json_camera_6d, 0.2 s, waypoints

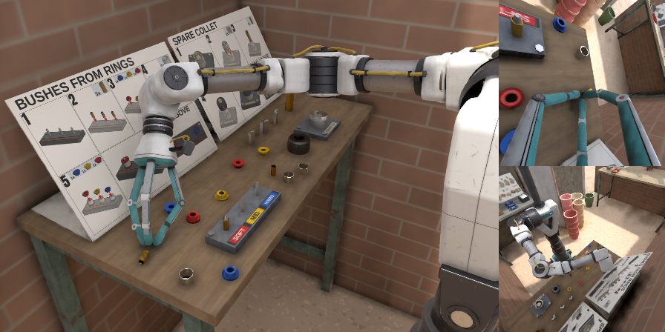R -188 139 803, -2 98 -21, -87 -12 -47, 8, tips 0 -11 200, 9 5 199, -9 6 199. Base. Camera 573, 0 -84 -54
{"arm": {"position": [-0.188, 0.139, 0.803], "rotation": [0.487, -0.176, -0.855, -0.873, -0.123, -0.472], "gripper": 0.008, "thumb": [0.000, -0.011, 0.200], "index": [0.009, 0.005, 0.199], "middle": [-0.009, 0.006, 0.199]}, "base": [0.000, 0.000, 0.000]}

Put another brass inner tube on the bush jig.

{"arm": {"position": [-0.188, 0.137, 0.803], "rotation": [0.487, -0.176, -0.855, -0.873, -0.123, -0.472], "gripper": 0.021, "thumb": [0.000, -0.018, 0.200], "index": [0.016, 0.009, 0.200], "middle": [-0.016, 0.009, 0.199]}, "base": [0.000, 0.000, 0.000]}
